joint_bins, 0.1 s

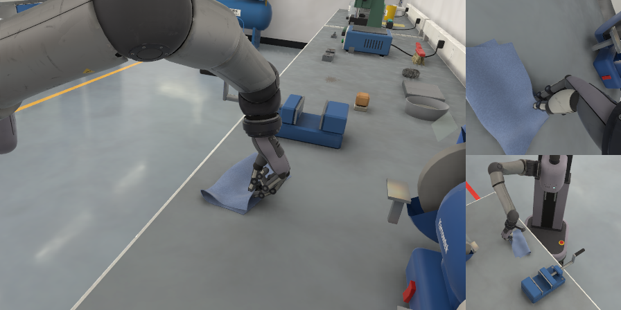R joints 128 40 37 98 102 65 -89, 502 -195 826, -31 26 -92, 61 -68 -40, 0, tips 12 34 105, 21 41 105, 5 44 108, -8 36 47. Torso joints 657. Camera 161 -702 1197, 44 78 -45, 89 -45 8

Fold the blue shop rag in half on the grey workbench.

124 130 130 122 134 129 121 0 128 128 128 128 128 128 128 128 128 128 128 128 128
